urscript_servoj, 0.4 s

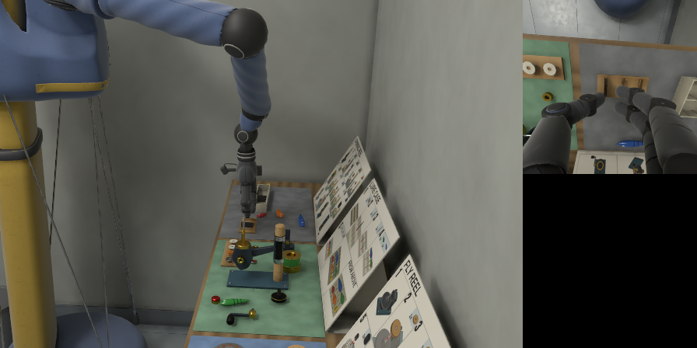R joints 80 43 -124 109 -51 -22 78, 603 -259 76, 5 1 -100, 29 96 2, 16, tips 0 -20 176, 15 19 178, -15 19 178. Torso joints 920. Camera 169 -2039 811, 25 92 -32, 97 -25 3
servoj([1.3969, 0.7492, -2.1627, 1.8960, -0.8886, -0.3786, 1.3582])
rq_move(228)
set_thumb([0.000, -0.020, 0.176])
set_index([0.015, 0.019, 0.178])
set_middle([-0.015, 0.019, 0.178])
set_torso([0.920])

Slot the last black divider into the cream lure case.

servoj([1.3987, 0.7489, -2.1597, 1.8662, -0.9168, -0.3122, 1.3444])
set_thumb([0.000, -0.019, 0.176])
